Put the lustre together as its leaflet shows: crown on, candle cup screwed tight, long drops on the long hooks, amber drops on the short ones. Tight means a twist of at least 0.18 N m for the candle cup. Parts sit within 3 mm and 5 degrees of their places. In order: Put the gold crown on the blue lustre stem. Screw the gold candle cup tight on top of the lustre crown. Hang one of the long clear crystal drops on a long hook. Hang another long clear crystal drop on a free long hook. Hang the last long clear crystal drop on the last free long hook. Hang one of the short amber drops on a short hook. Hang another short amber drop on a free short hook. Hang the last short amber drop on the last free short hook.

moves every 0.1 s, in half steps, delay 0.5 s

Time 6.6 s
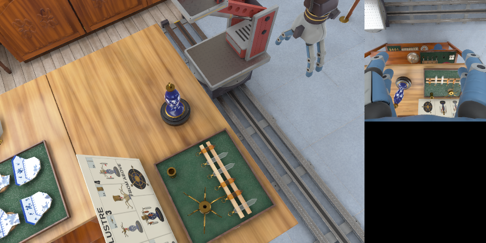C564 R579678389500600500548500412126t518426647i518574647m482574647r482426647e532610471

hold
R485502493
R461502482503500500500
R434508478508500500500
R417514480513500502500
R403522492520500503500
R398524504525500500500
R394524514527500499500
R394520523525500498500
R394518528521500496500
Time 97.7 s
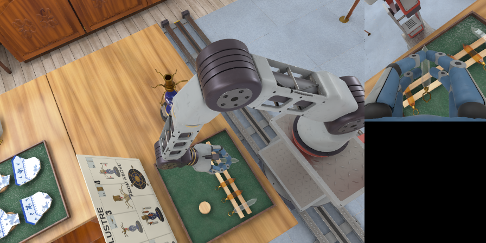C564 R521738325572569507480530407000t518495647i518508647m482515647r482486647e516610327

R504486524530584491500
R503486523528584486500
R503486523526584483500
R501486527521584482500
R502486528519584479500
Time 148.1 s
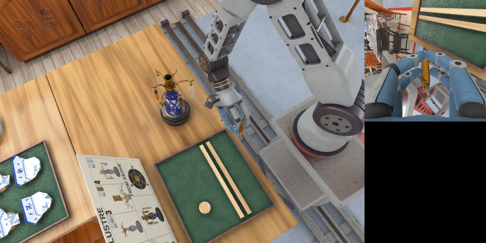C564 R533722353525563427459575551000t518494646i518507646m482515647r482485646e544593381

R451498595496576448500
R441500594497576445500
R435500591494574442500
R428500584494572442500
R421500577494570439500
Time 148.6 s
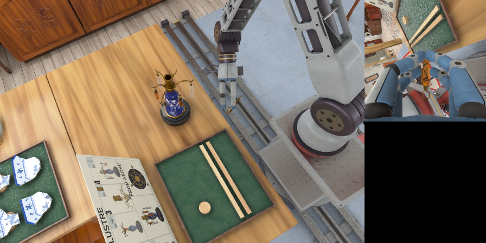C564 R525720375495564423529575560000t518494646i518507646m482515647r482485646e554595394

R414496567494568442500
R411494558495566446500
R419492543498556455500
R430494529501546463500
R446496513500534475500
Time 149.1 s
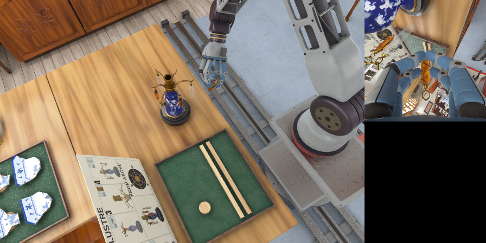C564 R508720399479568429588545517000t518494646i518507646m482515647r482485646e553601400

R462494507500522483500
R479496501500512492500
hold
hold
hold
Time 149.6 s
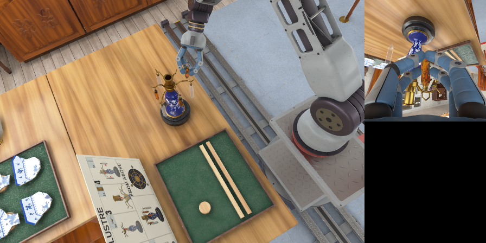C564 R487719411476575439595505469000t518494646i518507646m482515647r482485646e546604399

R497502491
R493506482
R490508476
R490510479
R492512480
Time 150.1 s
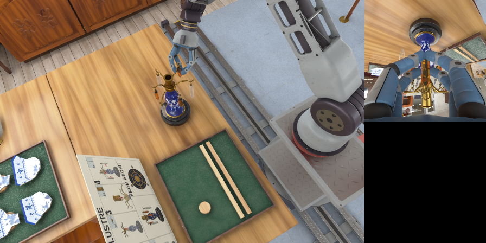C564 R484718411476577440593500462000t518494646i518507646m482515647r482485646e545605398

R493516482
R495516486
R497516491
hold
hold
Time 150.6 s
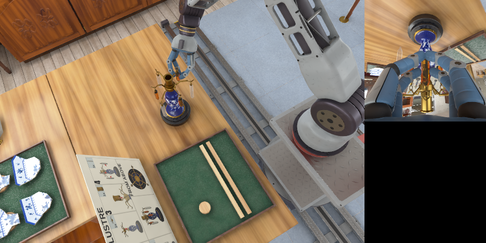C564 R482720406476577440593500462000t518494646i518507646m482515647r482485646e543605396

R500500500
hold
hold
Rt500498500i500500499m500497499r500503499
Rt500491500i500508500m500502499r500498499
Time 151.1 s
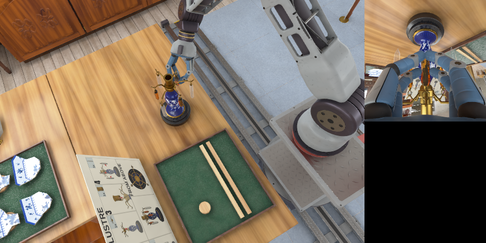C564 R481723404475576440593500462000t518494646i518507646m482515647r482485646e542606396

Rt500486501i500514501m500506500r500494500
Ri500513501m500506500r500494500
Rt500493500
Rm500502500
hold
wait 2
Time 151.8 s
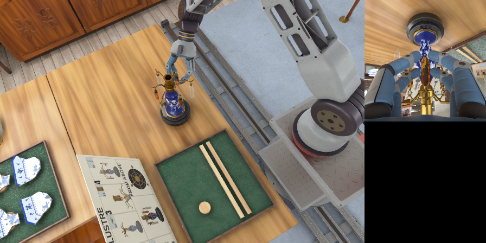C564 R481723404475577440593500462020t518481647i518518647m482519647r482481646e542606396

R501500501
R504498513
R510496524
R514494534
R515494536
R511496526
R504498510
hold
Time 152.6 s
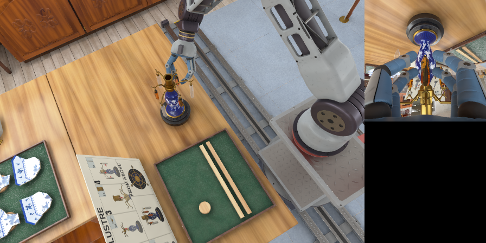C564 R481723406475577441593500462026t518479646i518521647m482521647r482478646e542606397

hold
R508488520t500496500i500504500m500504500r500497500
R516476540t500493500i500508500m500507500r500493500
R519472548t500490500i500511500m500510500r500490500
R515480538t500489500i500512500m500511500r500489500
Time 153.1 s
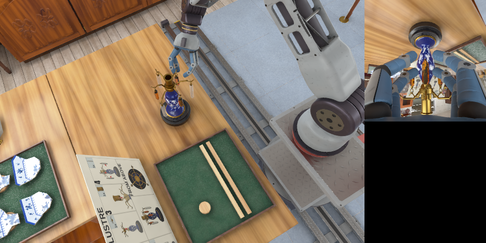C564 R484722412475576440593500462026t518479646i518521647m482521647r482478646e544607400

R511488523t500489500i500512500m500512500r500488500
Rt500489500i500511500m500512500r500488500
Rt500489500i500512500m500512500r500488500
Rt500489500i500512500m500512500r500488500
Rt500489500i500512500m500512500r500488500
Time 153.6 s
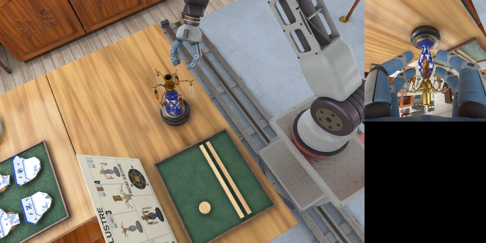C564 R487717420475577440593500462047t518469646i518531647m482531647r482469647e547606402

Rt500489500i500512500m500512500r500488500
Rt500489500i500511500m500512500r500488500
Rt500488500i500511500m500511500r500489500
Rt500489500i500511500m500511500r500489500
Rt500490500i500512499m500511499r500489499
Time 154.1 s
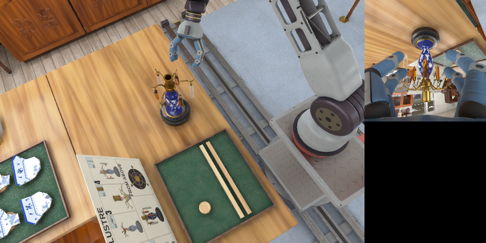C564 R488717421475577440593500462081t518451647i518549647m482548647r482452647e548606403

Rt500489500i500511500m500511500r500489500
Ri500508500m500508500r500492500
Rt500496500m500504500
hold
hold
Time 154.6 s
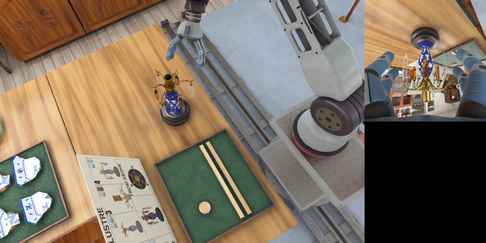C564 R488717421475577440593500462117t518433647i518566647m482566647r482434647e548606403

hold
hold
hold
hold
hold
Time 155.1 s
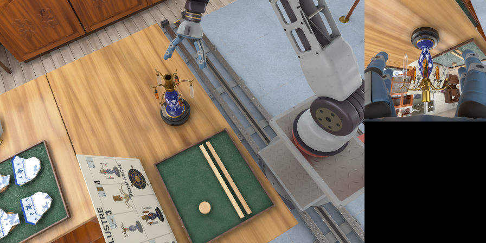C564 R488717421475577440593500462126t518426647i518574647m482574647r482426647e548606403

hold
hold
hold
hold
hold
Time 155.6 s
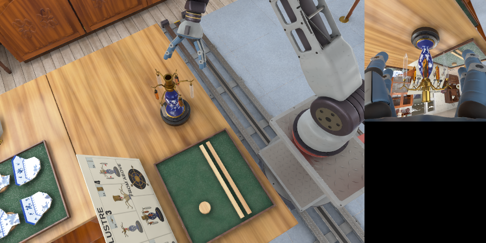C564 R488717421475577440593500462126t518426647i518574647m482574647r482426647e548606403

done
